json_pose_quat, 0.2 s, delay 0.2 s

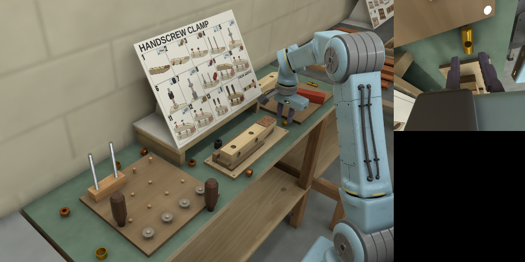R 457 -301 39, 2 1 -100, -100 8 -2, 29. Base. Camera 11 637 665, 54 -62 -57, -75 -66 0
{"arm": {"position": [0.457, -0.301, 0.039], "rotation": [0.011, -0.678, 0.735, -0.006], "gripper": 0.029}, "base": [0.000, 0.000, 0.000]}

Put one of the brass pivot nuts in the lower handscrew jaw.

{"arm": {"position": [0.452, -0.303, 0.017], "rotation": [0.003, -0.662, 0.750, 0.001]}}
